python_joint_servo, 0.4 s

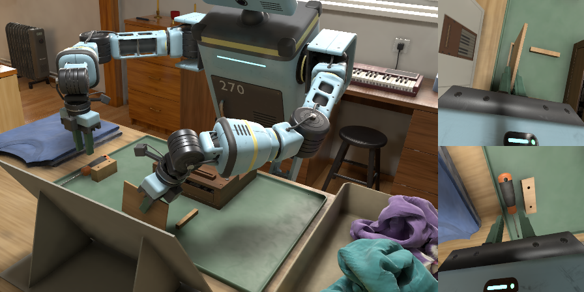R joints 113 45 -91 87 90 -89 -138, 553 -285 91, -6 0 -100, 0 100 0, 32. L joints 100 14 -72 56 92 -71 -56, 649 33 72, 5 -50 -86, -100 0 -6, 4. Torso joints 417. Base. Camera 1267 585 649, -77 -45 -44, -53 85 5
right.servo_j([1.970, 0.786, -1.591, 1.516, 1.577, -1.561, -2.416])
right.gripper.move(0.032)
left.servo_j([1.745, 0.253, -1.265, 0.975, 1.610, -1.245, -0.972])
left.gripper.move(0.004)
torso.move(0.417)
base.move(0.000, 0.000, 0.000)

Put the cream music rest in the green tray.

right.servo_j([1.971, 0.785, -1.591, 1.516, 1.577, -1.562, -2.415])
left.servo_j([1.767, 0.178, -1.273, 0.811, 1.631, -1.320, -1.023])
left.gripper.move(0.000)
